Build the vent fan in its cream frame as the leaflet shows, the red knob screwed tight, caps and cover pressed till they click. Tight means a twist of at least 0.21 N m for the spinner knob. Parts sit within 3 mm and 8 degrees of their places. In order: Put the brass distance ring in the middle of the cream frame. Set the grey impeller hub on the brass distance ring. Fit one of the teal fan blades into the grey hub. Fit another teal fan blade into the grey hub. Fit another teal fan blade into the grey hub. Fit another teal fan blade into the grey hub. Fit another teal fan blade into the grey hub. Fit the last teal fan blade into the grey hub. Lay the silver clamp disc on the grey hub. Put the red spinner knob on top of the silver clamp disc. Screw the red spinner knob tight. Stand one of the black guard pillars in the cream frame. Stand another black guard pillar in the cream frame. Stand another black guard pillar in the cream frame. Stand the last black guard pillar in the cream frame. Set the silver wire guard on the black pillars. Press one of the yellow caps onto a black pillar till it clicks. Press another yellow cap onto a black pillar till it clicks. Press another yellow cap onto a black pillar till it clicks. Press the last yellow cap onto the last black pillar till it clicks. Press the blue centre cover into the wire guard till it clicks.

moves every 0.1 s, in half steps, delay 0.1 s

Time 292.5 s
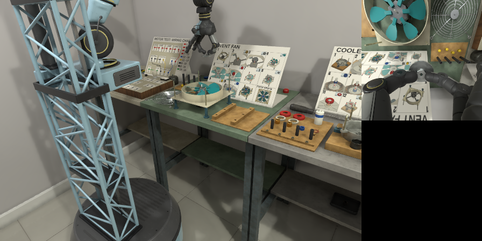C527 R532574589503600503434500575014t500479657i530622659m500517660r470624658e468424535

R463542385498522499500
R466542385497524501500
R469542388499526502500
R474550399499526502500
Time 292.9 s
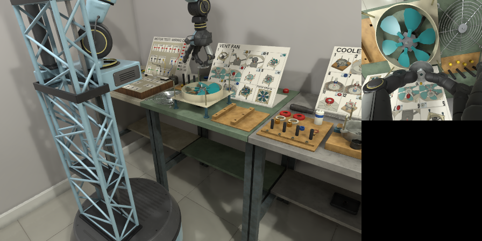C527 R525583566504600503446500584014t500479657i530622659m500517660r470624658e464421529

R479556415500522500500
R488558448498514499500
R495550476498508499500
R498532495
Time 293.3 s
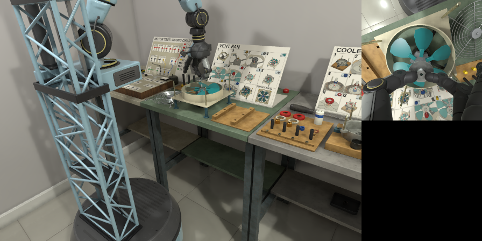C527 R522594551504600502458500591014t500479657i530622659m500517660r470624658e468423525

hold
hold
hold
hold
